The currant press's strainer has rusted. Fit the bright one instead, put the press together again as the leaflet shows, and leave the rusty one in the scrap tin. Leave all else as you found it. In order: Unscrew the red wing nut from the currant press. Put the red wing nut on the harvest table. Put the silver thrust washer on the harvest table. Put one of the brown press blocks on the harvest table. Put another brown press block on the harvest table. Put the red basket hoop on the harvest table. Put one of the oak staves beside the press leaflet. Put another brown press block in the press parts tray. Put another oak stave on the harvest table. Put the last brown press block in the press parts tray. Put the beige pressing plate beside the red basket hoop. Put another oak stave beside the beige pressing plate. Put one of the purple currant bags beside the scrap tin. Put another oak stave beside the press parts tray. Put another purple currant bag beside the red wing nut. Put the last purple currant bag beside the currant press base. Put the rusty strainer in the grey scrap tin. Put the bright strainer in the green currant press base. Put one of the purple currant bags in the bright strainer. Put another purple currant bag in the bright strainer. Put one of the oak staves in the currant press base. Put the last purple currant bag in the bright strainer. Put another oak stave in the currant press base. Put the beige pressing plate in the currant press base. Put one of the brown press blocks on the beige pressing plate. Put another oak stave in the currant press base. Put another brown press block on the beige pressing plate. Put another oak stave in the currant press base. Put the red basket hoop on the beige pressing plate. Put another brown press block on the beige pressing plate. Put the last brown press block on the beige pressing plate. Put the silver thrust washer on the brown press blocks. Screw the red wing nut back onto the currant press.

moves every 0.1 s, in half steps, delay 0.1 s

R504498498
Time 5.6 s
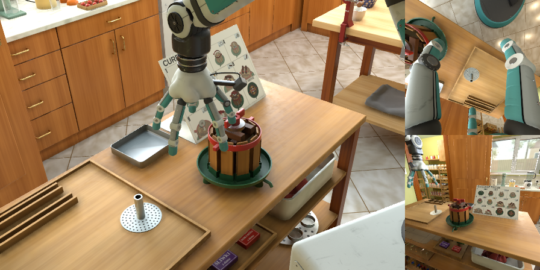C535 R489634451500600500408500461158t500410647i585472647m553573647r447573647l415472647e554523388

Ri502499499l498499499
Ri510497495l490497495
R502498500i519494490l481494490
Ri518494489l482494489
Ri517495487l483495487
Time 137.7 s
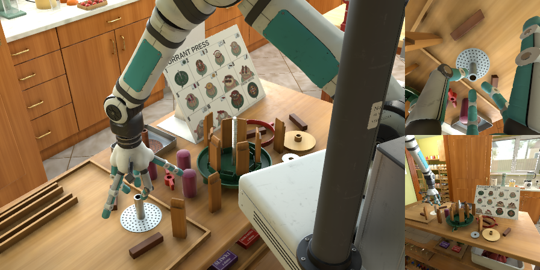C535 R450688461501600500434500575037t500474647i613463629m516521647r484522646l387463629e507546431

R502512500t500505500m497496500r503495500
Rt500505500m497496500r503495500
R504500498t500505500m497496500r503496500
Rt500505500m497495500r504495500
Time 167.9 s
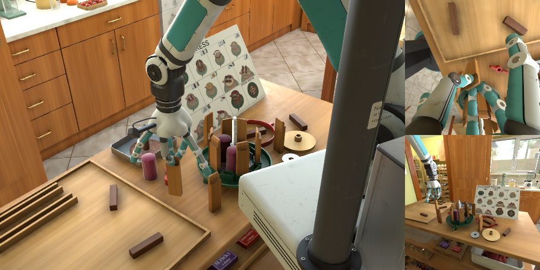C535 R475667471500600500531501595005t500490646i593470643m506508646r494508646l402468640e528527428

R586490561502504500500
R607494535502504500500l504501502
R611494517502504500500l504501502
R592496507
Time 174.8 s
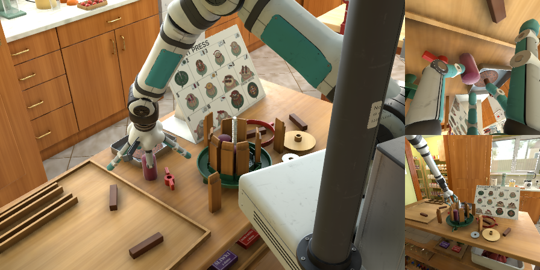C535 R452692506492593537481462591059t500463647i611464631m522530647r478530646l387463629e509553443

R502526498m497496500
R502512498t500505500m497496500r503496500
R504504500t500505500m497496500r503496500
R502500500t500505500m497496500
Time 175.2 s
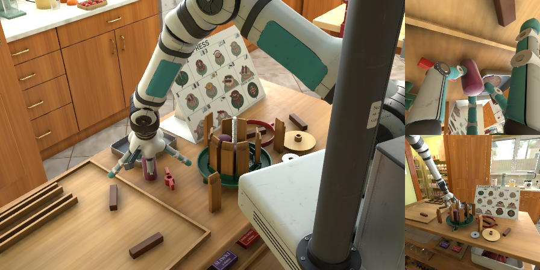C535 R452698506492593537481462591046t500470647i611464631m518525647r481526646l387463629e507558445

R502500498t500505500m497496500r503496500
Rt500499500m497496500r503496500
Rt500502499m499498499r501499499
Rt500508497i499500500m496495497r503496497l502501502
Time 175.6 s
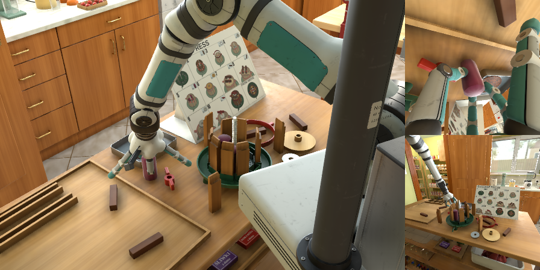C535 R452698506492593537481462591042t500471647i611464631m516523647r483523647l387463629e507558445

Rt500513494i496501503m494492495r506493495l505502505
R502494500t500514494i494502505m493490495r507491496l506502505
R502474500i495502504l506502505
R504450500i497501502l506502505
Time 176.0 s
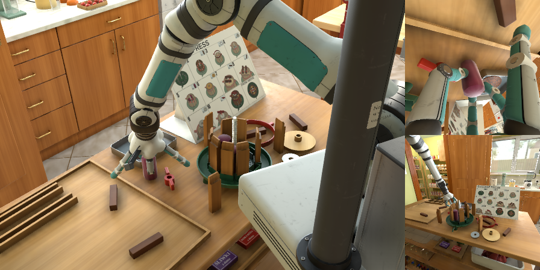C535 R452697506492593537481462591039t500473646i603466637m516522646r483523646l393465634e507558445

R510422500500496500500i498501501l506502505
R518402501500490500500l506502505
R532394503500480500500
R546402503500470500500
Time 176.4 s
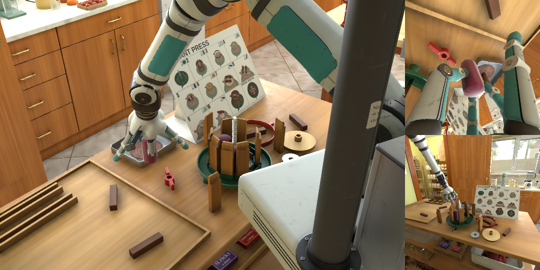C535 R455676506489593536473462589039t500473646i596469643m516522646r483523646l400467640e516543440

R552422502500464500500
R552440504500464500500
R552450504500466498500
R550456504500466498500
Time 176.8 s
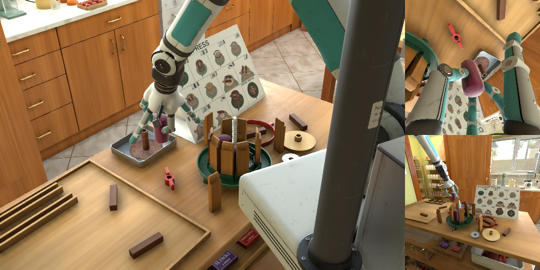C535 R465663507480592533453462580039t500473646i596469643m516522646r483523646l400467640e527533438

R550460502500466500500
R550462502500468500500
R552464504500468498500
R552464504500464498500
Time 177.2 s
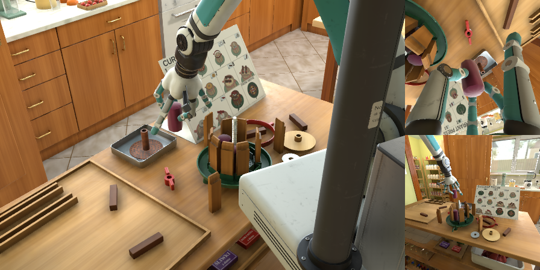C535 R475655508473592527435462566039t500473646i596469643m516522646r483523646l400468640e537526435

R554466504498462500500
R556464504500462500500
R562464504500458500500
R570464506500452500500
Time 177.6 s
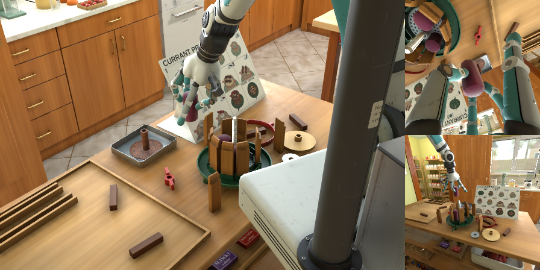C535 R487648509467593518419462545039t500473646i596469643m516522646r483523646l401468640e547522433

R578466508500446500500
R586468509500440500500
R590474509500436500500
R592480509500434498500
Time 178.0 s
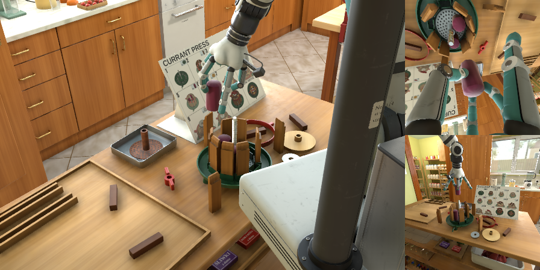C535 R504640510462592503408462507039t500473646i596469643m516522646r483523646l401468640e555520433

R588490509500438498500
R580506508500444500500
R560532504500458500500
R534558501500478498500
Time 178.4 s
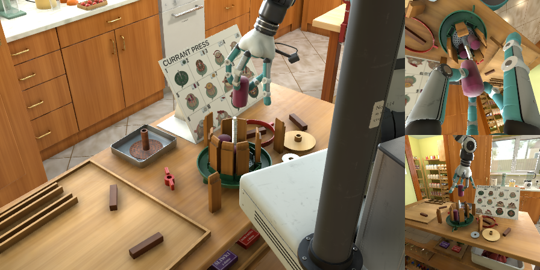C535 R522640512464592486414462467039t500473646i596469643m516522646r483523646l401468640e560522439

R514566500500492498500
R504558498
R502536498
R502514498
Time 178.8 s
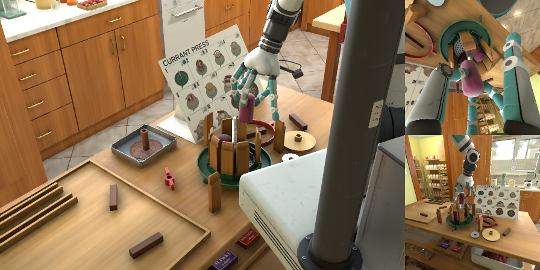C535 R525654512466592484416462461038t500473646i596469643m516522646r483523646l401468640e560527447

hold
hold
hold
R502506496504500494500
R500516494506500490500
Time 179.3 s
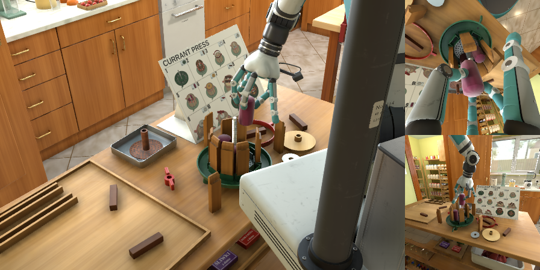C535 R525655512466593484416463461038t500473646i596469643m516522646r483523646l401468640e560527448

R498534494
R502550498
R504558500
R502558498
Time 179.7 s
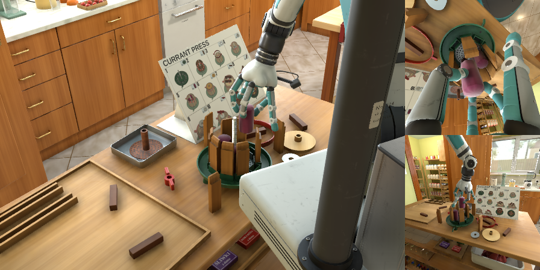C535 R525662512470594486414467460038t500474646i596469643m516522646r483523646l401468640e558530451

R502556498
R502556498
R502556498
R502554498i504498497m493492496r506491495
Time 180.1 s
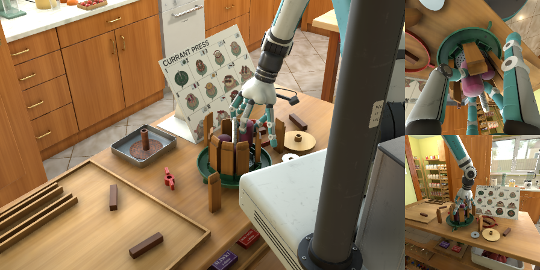C535 R525676512470594486414467460038t500474646i596469643m516522646r483523646l401468640e557537459

R502548498
R502540498
R502522498
hold
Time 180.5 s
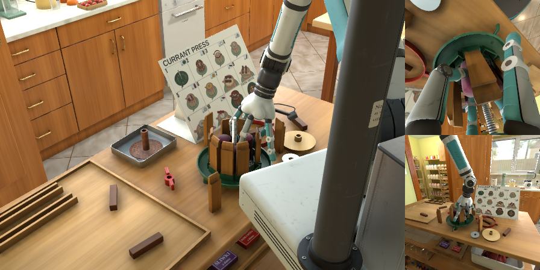C535 R525688512470594486414467461038t500473646i595469643m515522646r483522646l401468640e555544465

hold
hold
hold
Rt500506497i502499499m497496498r504496498
R500496498t500500499i501500500m500499500r500499500
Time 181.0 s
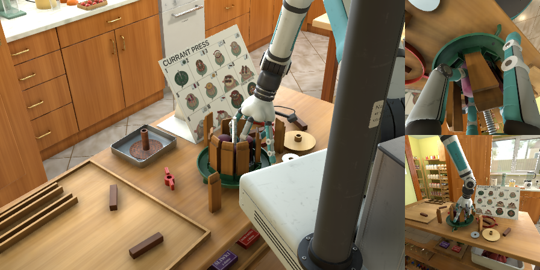C535 R525688512470594486414467461038t500473646i595469643m515522646r483522646l401468640e555544465

R502494498t500499500m500501500r500501500
R502494500m500501500r500501500
Rt500500499m500501500r500501500
R502492498t500499500i502499499m501502500r499501500l499500499
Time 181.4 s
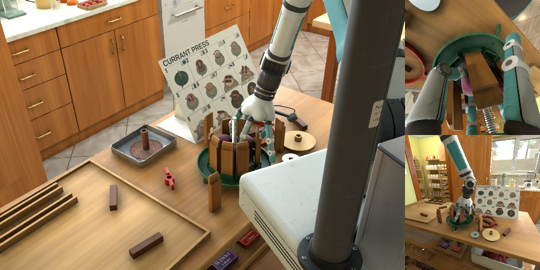C535 R525687512470594486414467461041t500471646i595469644m516523646r482523646l401468640e555543465

R502474498t500497500i504498497m502503500r498502500l498499498
R502454498
R502428498i503499498
R502406498t500499500i509498494m501501500r500501500l493498495
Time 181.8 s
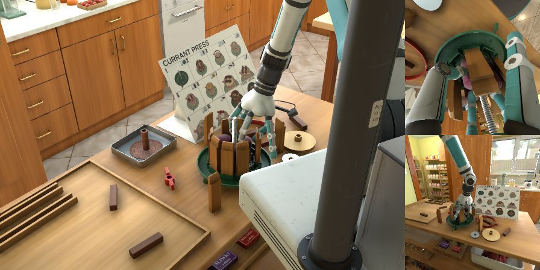C535 R525682512470594486414467461046t500469646i597468642m518525646r481525646l399467639e556540462

R500396500i510497492l491498493
R504402502i511497491l492498493
R514426510502498496500t500499500m501500500l494498495
R529452521504496492500t500501500i506498495m499498500r501500500l496498496
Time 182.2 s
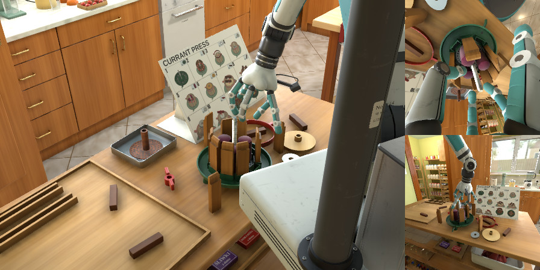C535 R525661512470595487414467460048t500468646i607465634m518526647r481526646l392465633e558529450

R549484541506494484500t500505500m497496500r503497500
R568510556509492478500t500508500r505494500
R576532564511492478500t500504500m497496500r502497500
R580544562513492478500t500504500m497496500r502496500
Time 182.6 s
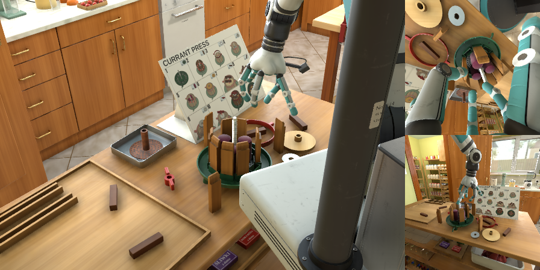C535 R535656521482598491413479455041t500473646i613463629m517523647r483523646l388463629e560529450

R572552554511492478500t500501500m500499500r500499500
R559556544511494482500t500504499i499500501m498497499r502497499l501501502
R537554527508496488500t500501500i500500499m499499500r501500500l499500500
R516544510504498494500
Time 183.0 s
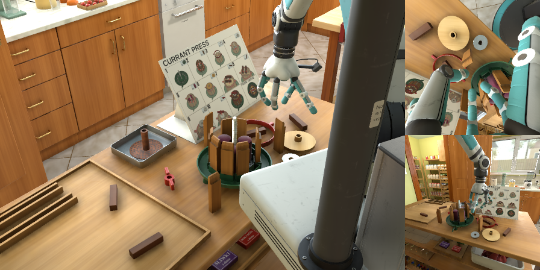C535 R551668533497600498414496450034t500476646i613463629m515520646r485520646l388463629e562537459

R504524500t500504498i499500501m497496498r503497498l501501501
R502506498t500500501i502500498m500499500r500500501l500500499
Rt500500501i503499497m500499500r500499500l499500499
Rt500504499i501500499m498497499r502497499l499500499
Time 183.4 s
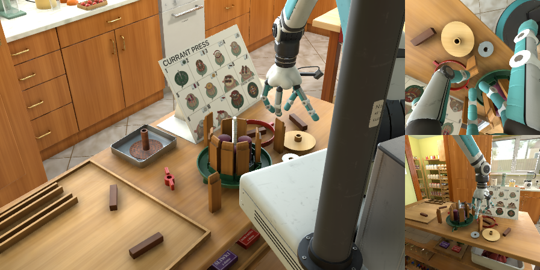C535 R553674535499600499414499449028t500479645i610464632m513517646r487519645l390464632e562540463

R500502498t500501500i503499497m500501500r499500500l497499497
R498520498502504500500t500498501i504499496m501501501r500500501
R496538498500508500500t500499501i503499497m500501501
R498542498500506500500t500504501i503499497m498497501r502497501
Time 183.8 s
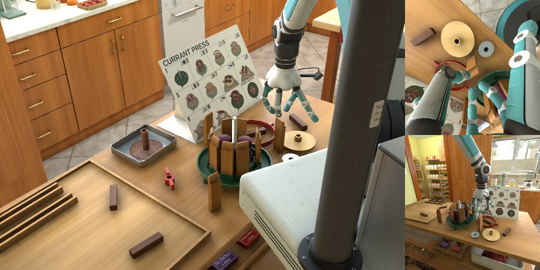C535 R553676535500600500414500450028t500479646i610464632m513518646r486519646l391465632e561541463

R500538500t500505500r503496500
R502522498t500506500m497496500r503495500
R502506498t500506500m497495500r504495500
R502500496t500506500m497495500r504495500
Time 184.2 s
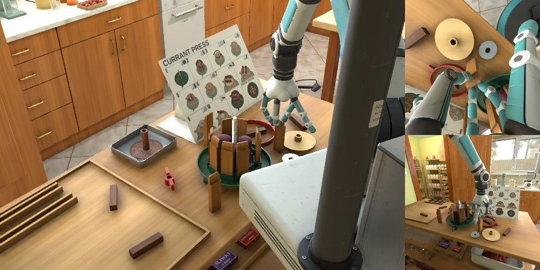C535 R552684535500600500412500452020t500483647i610464632m511515647r489515647l390465632e561545467

Rt500506500m497495500r504495500
R500502498t500506499m496495499r504495499
Rt500501499m496495499
Rt500507496i502499498m496495496r503495496l498499498
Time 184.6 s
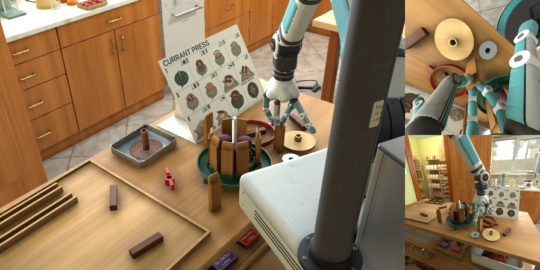C535 R552684535500600500412500452009t500489648i610464632m508510648r493511648l390465632e561545467

Rt500513492i499500501m494491493r506491493l501500500
Rt500518489i496501503m492488491r508488491l504501503
Ri494502505l506502504
R502496498i494502505l504501503
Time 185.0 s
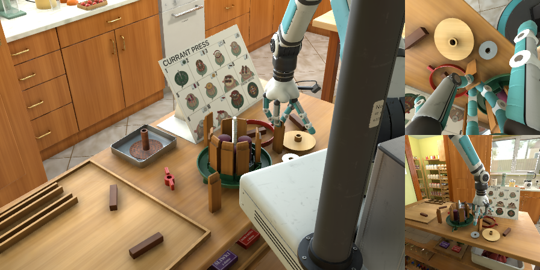C535 R552684535500600500412500452005t500491647i607465634m506509647r493509646l396466637e561546467

R502480500i494502505l502501501
R500462498
R490442488500498500500
R475432477500496500500l498499498
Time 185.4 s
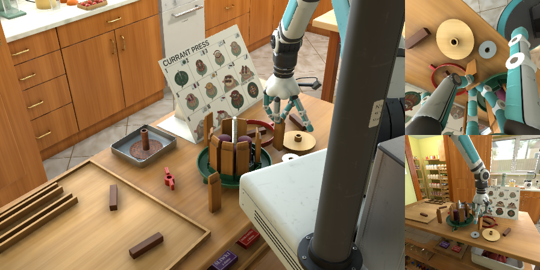C535 R552681535500600500412500452005t500491647i601467639m506509647r493509646l403469642e561543465

R455438463500492500500
R440454452500490500500
R445470456498490500500
R459480465498492500500
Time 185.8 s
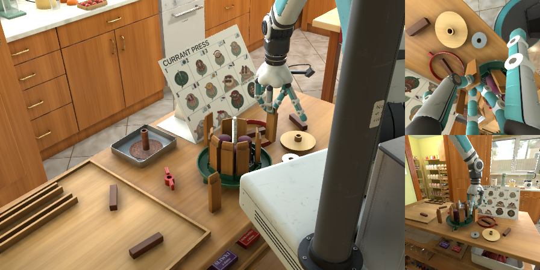C535 R543668527500600501415500447005t500491647i600467640m506509647r493509646l405469643e557534456

R467492475m493487491r507488492
R471502479
R471508479
R473506479
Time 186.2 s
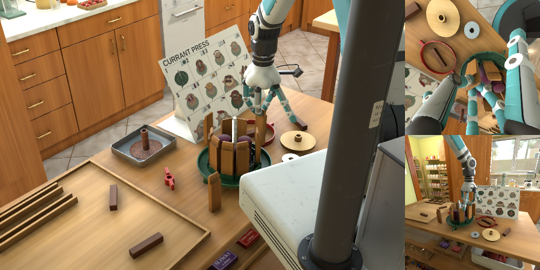C535 R534666521500600500417500444005t500491647i600467640m506509646r493509646l405469643e553531452

R486502486
R498500494
hold
hold
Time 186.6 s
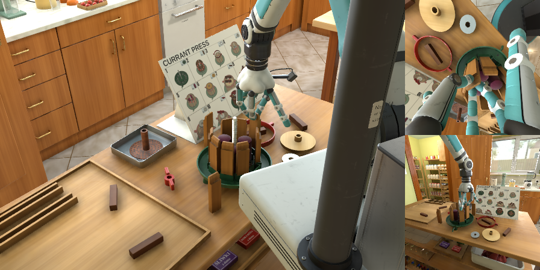C535 R531667518500600500417500444005t500491647i600467640m506509646r493509646l405469643e552531451

hold
R498500498502500500500m494487491r506488492
R494502496502502498500
R492502494502502496500
R494504494502502496500
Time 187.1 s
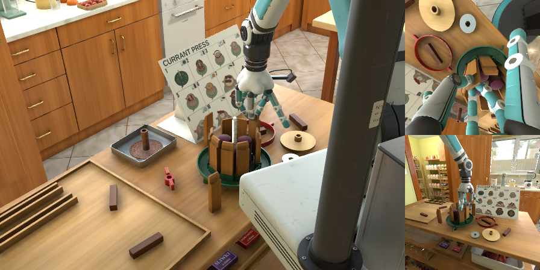C535 R530668518501600501416501445005t500491647i600467640m506509646r493509646l405469643e551531451

R498506496
R502508498
R502510498
R502510498
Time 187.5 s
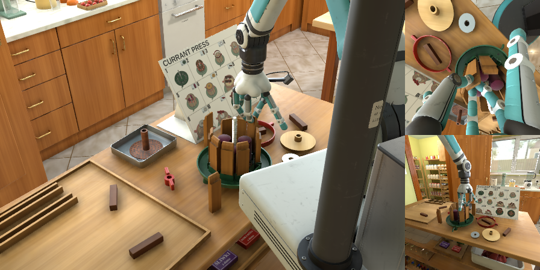C535 R529669518502600501416503446005t500491647i600467640m506509646r494509646l405469643e550532451

R502508498
R502508500t500517489m495487492r505488493
R502510498
R502510498
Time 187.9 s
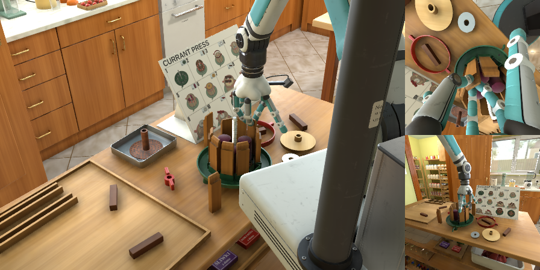C535 R529672518502600501416503446005t500491647i600467640m506509646r493509646l405469643e550533453

R502510498
R502508498
R502508498
R502508498
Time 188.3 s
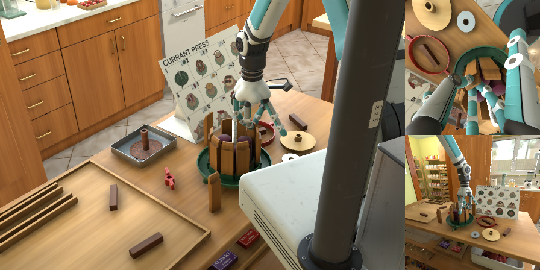C535 R529675517502600501416503446005t500491647i600467640m506509646r493509646l405469643e549535454

R502506500
hold
hold
R502498498t500515491m496489493r504490494l496499497
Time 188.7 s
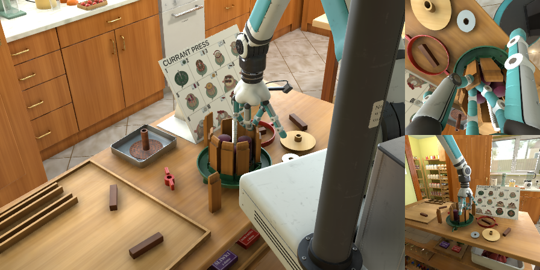C535 R529676518502600501416503446005t500491647i600467640m506509646r493509646l405469643e549535455

Rt500506497m498495498r502496498l498499499
Rt500499500m501500500r499500500l499500500
R502496500
R502496500t500500499m500501499r499500499
R502492500t500500499m500501499r500501499
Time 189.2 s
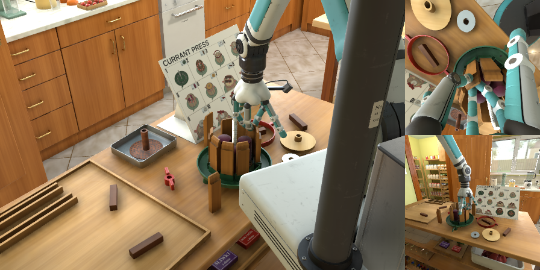C535 R529676518502600501416503446009t500488647i600467640m507510647r492510647l405469643e549535455

R502476498t500497500i502499498m501502500r499502500l497499498
R504458498t500493499i505499496m504505500r496505500l494498496
R506442500t500490499i507498494m506507500r494508500l490497493
R512438506t500490500i509497493m506508500r494508500l488496491
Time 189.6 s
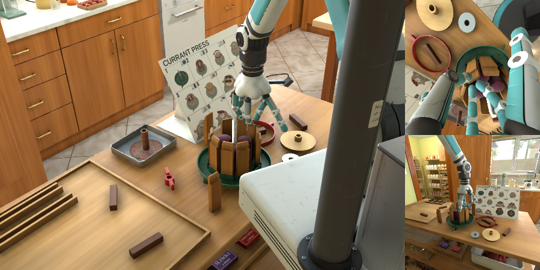C535 R529669518502600501416503446017t500484646i603467638m509513646r490514646l401468641e550532452

R527460517500502500500i508497494r496505501l490497492
R545490529498504500500t500498501i505498495m501502501r499501501l493497493
R563526540498508502500t500497500i502499498m502503500r498502500l496499496
R575552548500508502500t500496500i503499497m503504500r498503500l496499496
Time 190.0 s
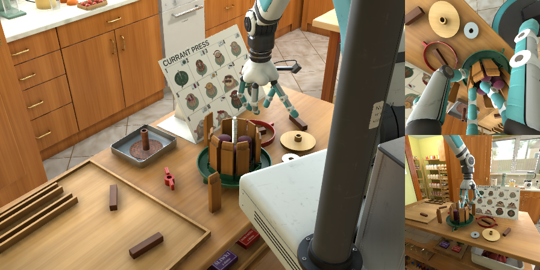C535 R538665524502600501414502449033t500475647i610464632m514520647r486520647l391465633e555532452

R580566550500508502500l498499498
R580570550500508502500
R582574552500510500500
R580574552502510500500l496499496
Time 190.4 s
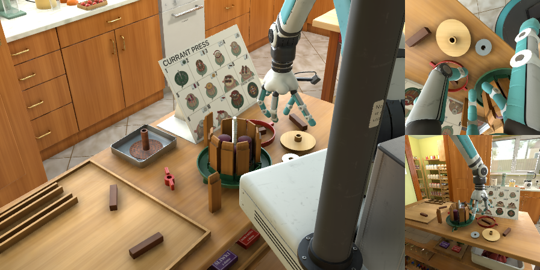C535 R555681536501600499411500454040t500472647i611464631m517523646r484522647l392465633e562544466

R571568546502508500500
R561558538502506500500
R547544527502504500500
R531528517
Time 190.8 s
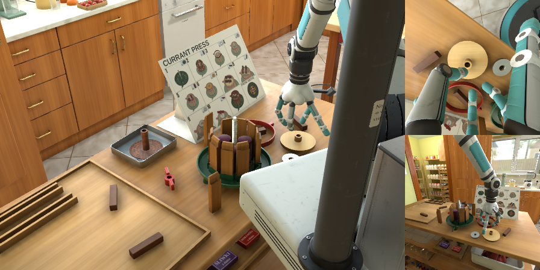C535 R569694545500600499409500459041t500472647i611464631m517523646r484522647l392465633e569557475

R514512508502502500500
hold
hold
R500498498500500500500
